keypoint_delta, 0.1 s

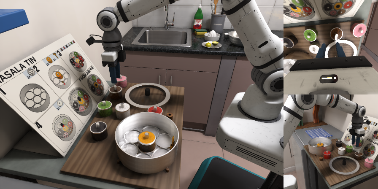R -115 364 666, 0 100 0, 21 0 98, 34. Camera 490, -2 56 83, 100 3 0

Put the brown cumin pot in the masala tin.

R489522526500501500500500500
